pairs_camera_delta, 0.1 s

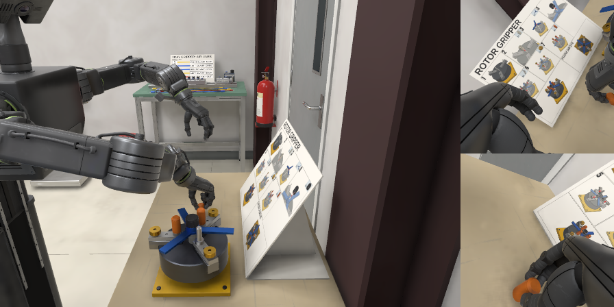R -87 159 966, 1 93 37, 86 -20 46, 13, tips 13 23 104, 21 48 106, 5 49 105, -8 34 50, -18 33 45. L -106 -62 1027, 1 93 37, -91 -14 38, 51, tips 12 -7 104, 20 -71 105, 5 -71 105, -8 -34 55, -18 -33 50. Base. Camera 542, -1 -93 -38

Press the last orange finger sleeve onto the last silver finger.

R: position x=-1 y=-20 z=-12 rotation rx=+0.2 ry=+0.3 rz=+0.0 grip=-13 thumb thumb_x=+2 thumb_y=+15 thumb_z=-5 index index_x=-2 index_y=-9 index_z=-4 middle middle_x=+0 middle_y=-4 middle_z=-2 ring ring_x=+0 ring_y=+0 ring_z=-2 little little_x=+0 little_y=+1 little_z=-2 | L: thumb thumb_x=+0 thumb_y=-1 thumb_z=+0 index index_x=+0 index_y=+0 index_z=+0 ring ring_x=+0 ring_y=+0 ring_z=+0 little little_x=+0 little_y=+0 little_z=+0 | base forward=+0 left=+0 turn_left=+0.0
